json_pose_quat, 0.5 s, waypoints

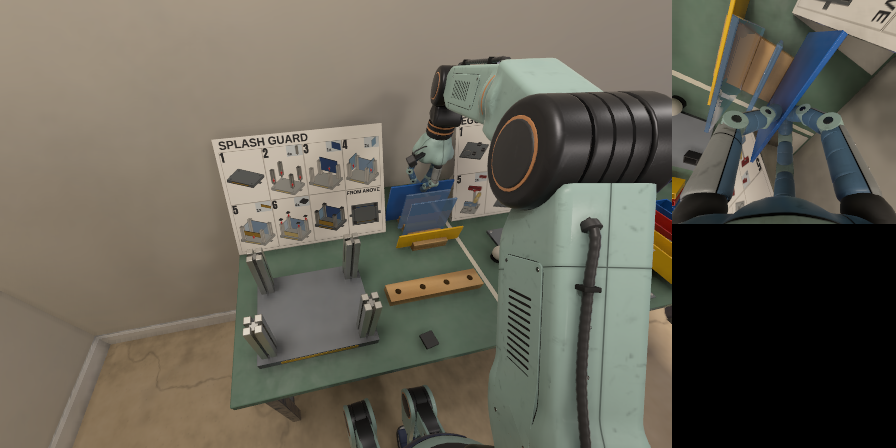R 545 -150 132, 0 0 -100, 100 -1 0, 1, tips 0 -10 146, 6 5 145, -5 5 146. Base. Head -12 48. Camera 61 194 574, 65 -14 -74, -21 -98 0
{"arm": {"position": [0.545, -0.150, 0.132], "rotation": [0.001, 0.710, 0.704, 0.001], "gripper": 0.001, "thumb": [0.000, -0.010, 0.146], "index": [0.006, 0.005, 0.145], "middle": [-0.005, 0.005, 0.146]}, "base": [0.000, 0.000, 0.000], "head": [-0.208, 0.838]}

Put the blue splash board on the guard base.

{"arm": {"position": [0.531, -0.138, 0.285], "rotation": [-0.001, 0.713, 0.701, -0.001], "gripper": 0.008, "thumb": [0.000, 0.007, 0.137], "index": [-0.011, -0.007, 0.132], "middle": [0.014, -0.008, 0.131]}, "head": [-0.205, 0.838]}
